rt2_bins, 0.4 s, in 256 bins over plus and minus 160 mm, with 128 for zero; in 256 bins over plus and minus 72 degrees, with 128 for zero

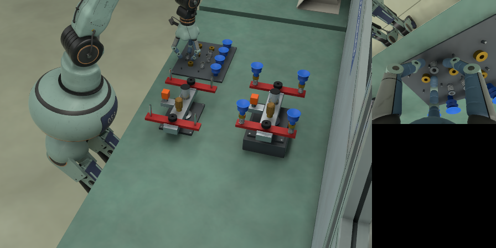R 259 305 32, -1 0 -100, 85 53 0, 42, tips 0 -29 147, 25 14 146, -25 15 146. Base. Camera 791 -1382 1230, -23 71 -66, 95 30 -1

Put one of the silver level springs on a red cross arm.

0 128 127 127 128 128 128 180 128 128 128 128 128 128 128 128 128 128 128 128
